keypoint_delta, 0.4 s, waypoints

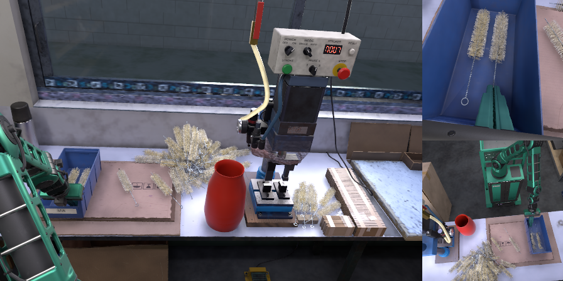R -454 886 932, -4 85 53, 100 0 7, 1. Camera 929, 4 52 85, 100 -8 0

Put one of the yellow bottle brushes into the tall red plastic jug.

R500488498505500500496500500
